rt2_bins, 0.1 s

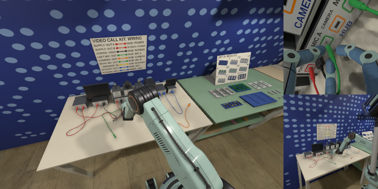R 682 193 41, 91 0 -41, -41 0 -91, 20, tips 0 -18 146, 16 9 147, -15 9 146. Base. Head -14 44. Camera 52 190 731, 70 -17 -69, -24 -97 0

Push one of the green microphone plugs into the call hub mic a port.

0 128 128 128 128 128 128 245 128 130 128 122 124 125 134 125 125 128 128 128 128 128
